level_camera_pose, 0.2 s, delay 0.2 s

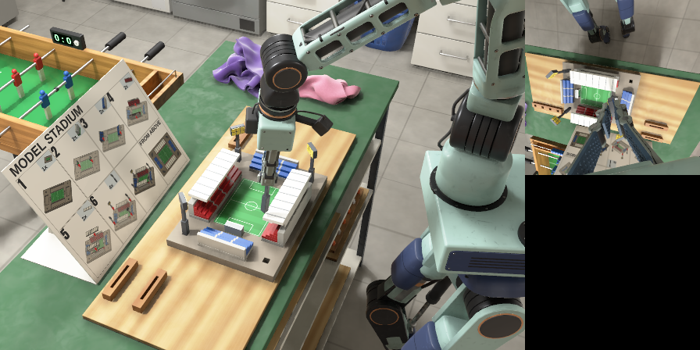R 11 779 863, -8 98 18, 0 18 -98, 9. Base. Camera 1016, 0 67 74, 100 0 0
R503695466492598518500518402009 B500500500

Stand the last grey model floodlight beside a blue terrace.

R503704451492598519533521408000
